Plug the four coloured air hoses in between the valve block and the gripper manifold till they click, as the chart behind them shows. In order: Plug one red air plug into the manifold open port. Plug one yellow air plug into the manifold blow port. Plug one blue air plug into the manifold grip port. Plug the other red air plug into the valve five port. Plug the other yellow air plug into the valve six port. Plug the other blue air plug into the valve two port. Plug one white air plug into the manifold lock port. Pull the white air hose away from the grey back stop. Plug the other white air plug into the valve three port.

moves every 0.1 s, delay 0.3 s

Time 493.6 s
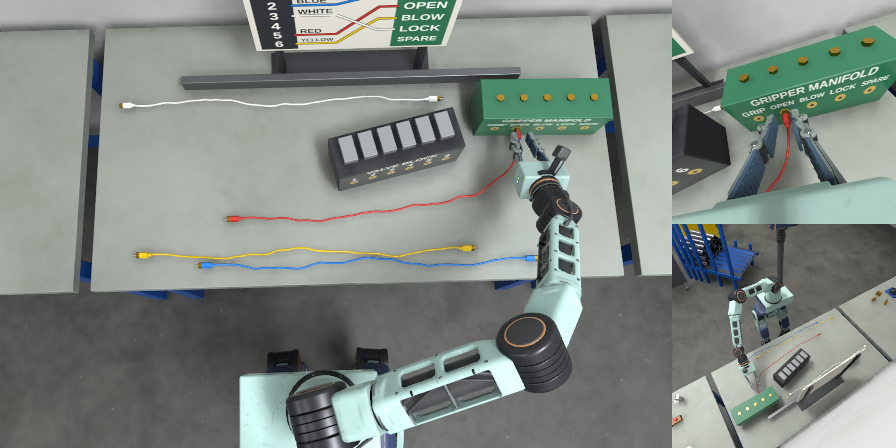C578 R604815364500561579600500500025e573722247

R484504477499517501500
R485503478499518501503
R485503479499518500503
R485504479499517500500
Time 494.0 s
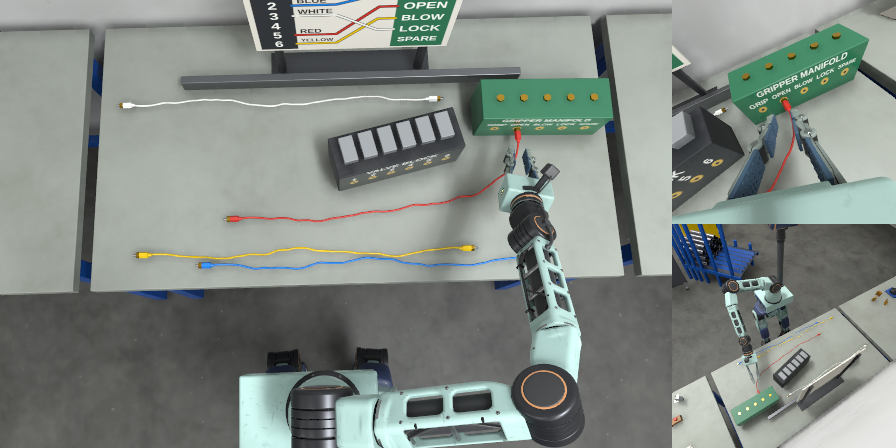C578 R599811353517562576597501477025e575718229

R484505479499518501500
R484505479499518500503
R483505479499518500500e503512508
R483505479499519500503
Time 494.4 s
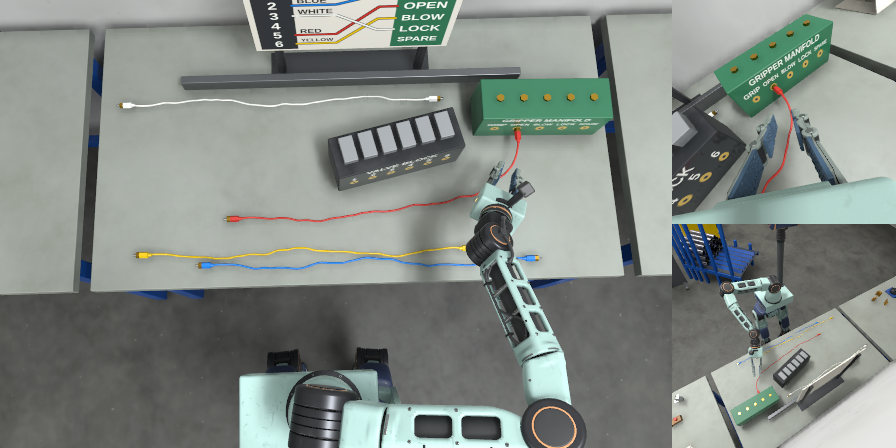C578 R592811343536563569588501453028e580731217

R484505478499519500500
R483504478499518500500
R483503477498518501500e500506523
R483503477498518501503e499508526
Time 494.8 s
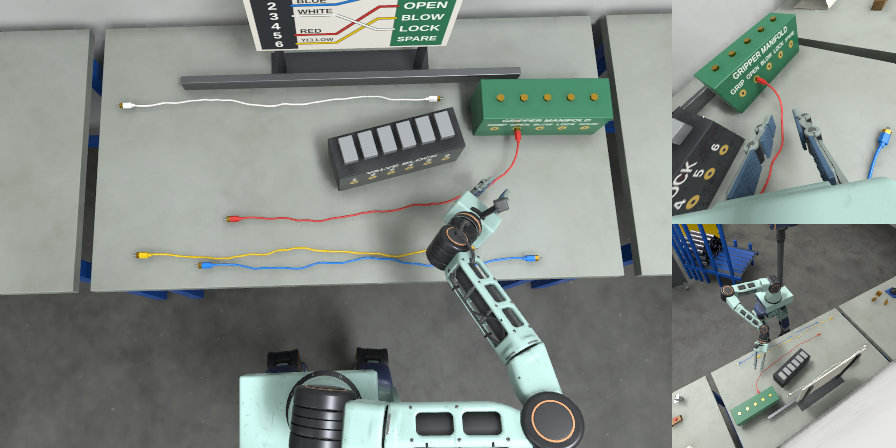C578 R585813334553563556572501431033e581736219

R482503477498519500500e499509529
R483502478498519500500e496505533
R482502478498519500500e495497533
R483503477499519500500e491491535
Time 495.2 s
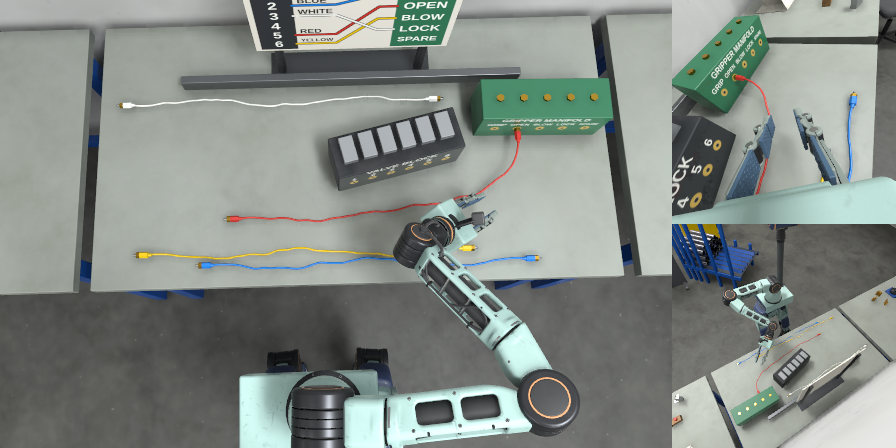C578 R578813324565564540552501414036e581739228

R483504478499519500500e491490533
R484506479499518501500e489491532
R486511481499516501500e488494530
R490514486499513500500e489494526
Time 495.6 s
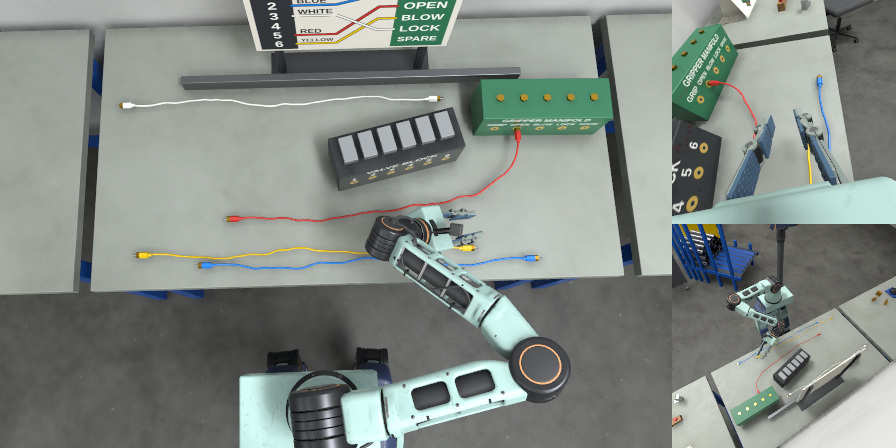C578 R571814314573565521527501404036e579739240

R494516492499508500500e490493521
R498513496499504500500e493494514
R500507499e496496507
hold
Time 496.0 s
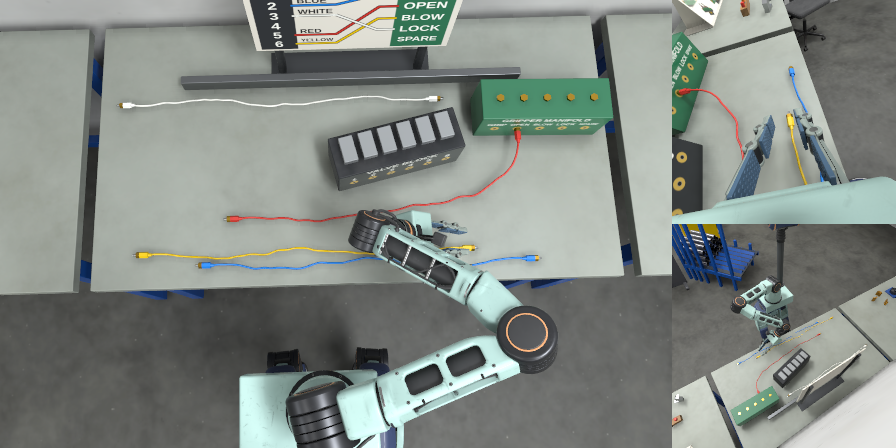C578 R565818307576565505506500400036e575735252

hold
hold
R507507500500500501492e498495500
R514515500500501500488e498491501
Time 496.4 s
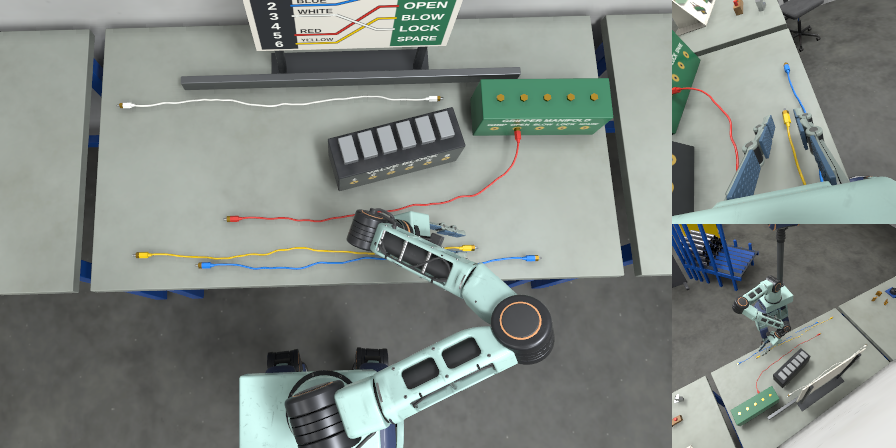C578 R565821306576565503504500400036e573734256

R515520500
R510521501
R506517500
R503511499
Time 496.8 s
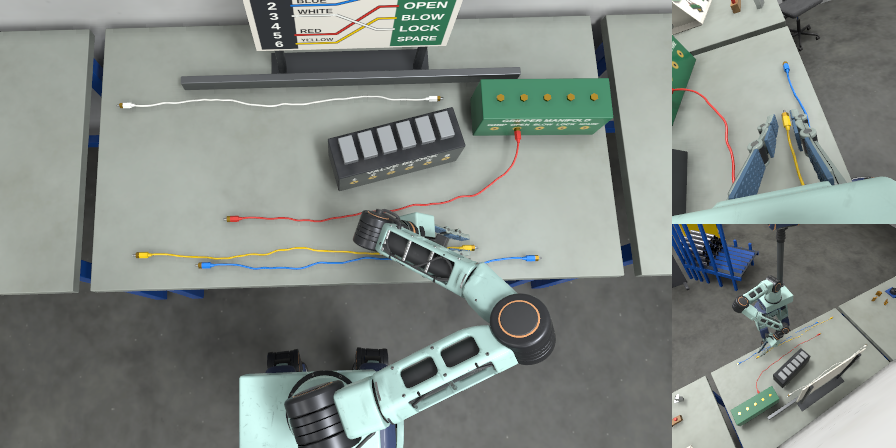C578 R569825306576565502503500400024e572732256

hold
R500501500
R500500500500500501476
hold
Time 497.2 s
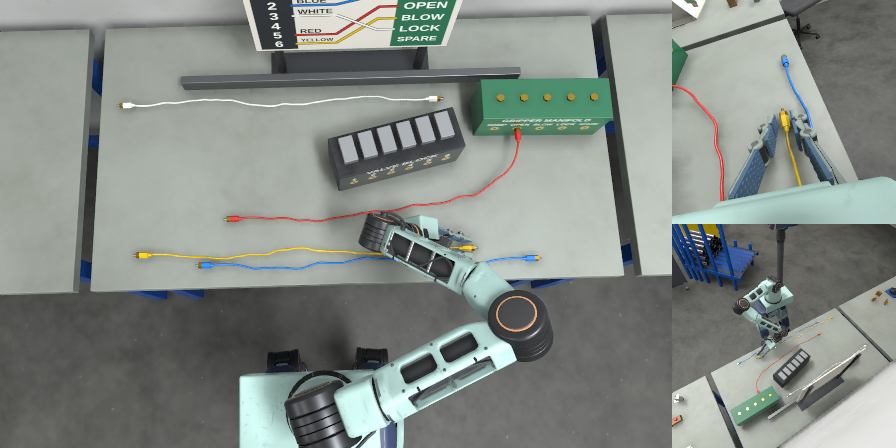C578 R571832306576565502503500400024e572735258

hold
hold
hold
hold
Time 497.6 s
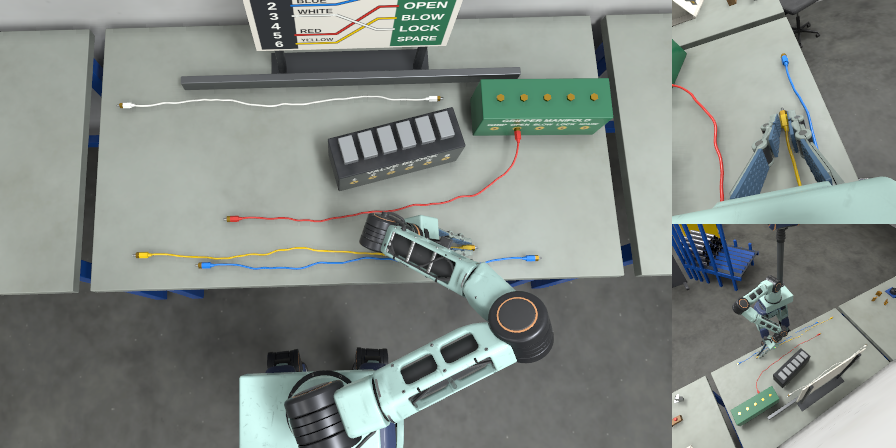C578 R571832306575566502503500400014e572735257

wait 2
R502489502500498499500e501493495
R504478505500495499500e501483489
R510474511500490500500e501474481
R517475517500485500500e501470475
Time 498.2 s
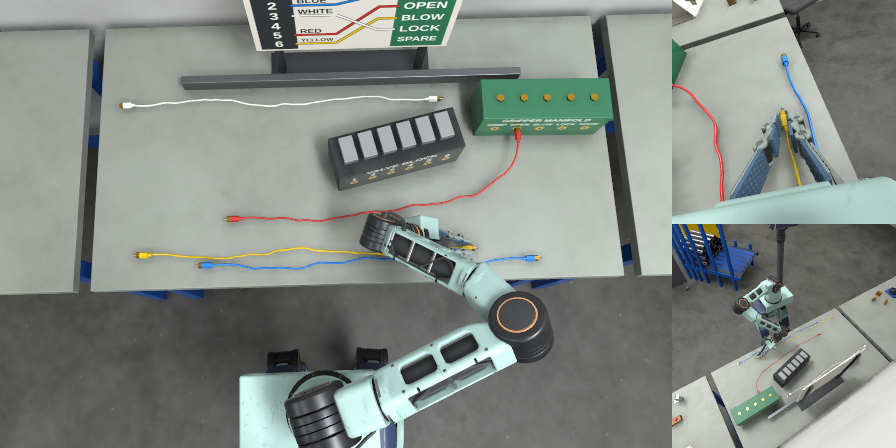C578 R571832306575566502503500400013e572735257

R521480521500482500500e502474471
R522487522500481500500e502480471
R522492522500481500500e502485472
R522493522501481500500e503488471
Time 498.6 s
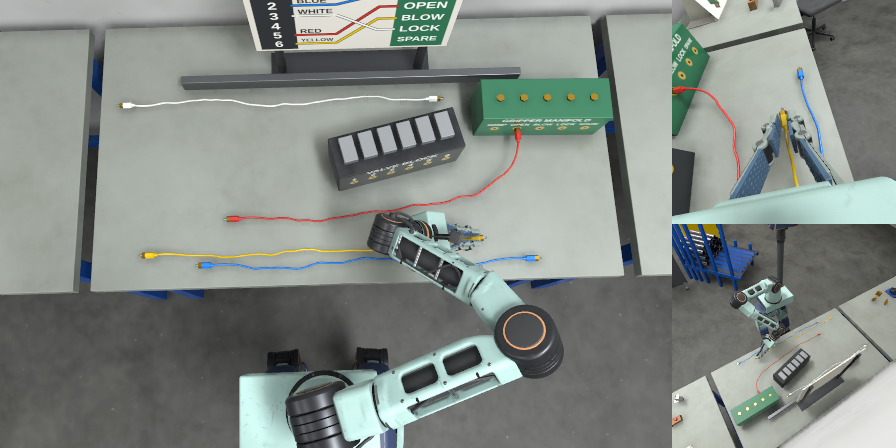C578 R576822311575565512517499401013e573725250

R523495522501481500500e503491472
R523496522501481500500e502493474
R522497523501480500500e502495476
R522496523501480500500e502497478
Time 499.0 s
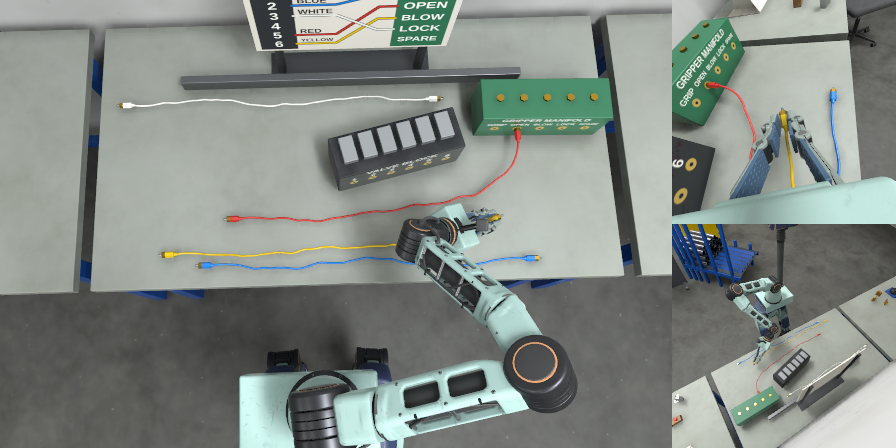C578 R585817321568566532544499410013e574718238

R523496523501481500500e502499482
R523497523501481501500e501501486
R522498523501481501500
R522498523501481500500
